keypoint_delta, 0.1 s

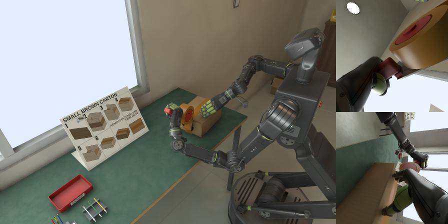R 190 827 1143, -60 70 39, -59 -5 -81, 96, tips 11 -9 123, 21 106 124, 4 103 125, -12 103 121, -28 102 104. L -47 688 1024, -61 -32 72, -67 70 -26, 0, tips 4 -52 102, 19 -33 73, 6 -33 73, -9 -28 72, -19 -30 73. Base. Camera 942, -4 58 81, 100 6 0

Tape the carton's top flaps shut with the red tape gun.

R499507502500502494504502502t511503501i504505497m500500500r500500500l500500500 L509487514499505501500506503t509482486i500499496m500500497r500500496l503501494 B500500500
